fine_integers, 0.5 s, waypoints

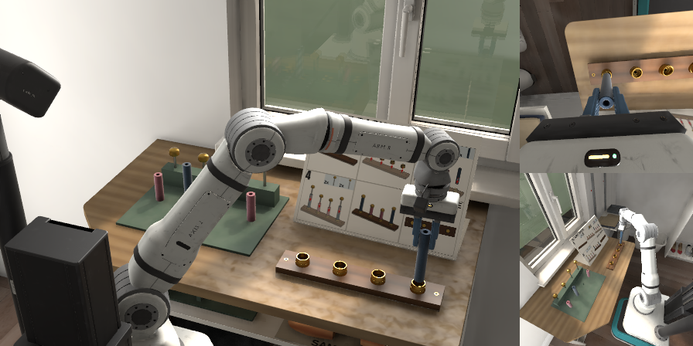R 394 -506 153, 0 0 -100, 1 100 0, 23. Base. Camera -860 -609 1038, 81 31 -51, 35 -94 -1
39354,-50582,15330,164,31410,30,2289,0,0,0

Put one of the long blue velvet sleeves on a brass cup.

39368,-50579,14663,167,31382,59,0,1,1,-2
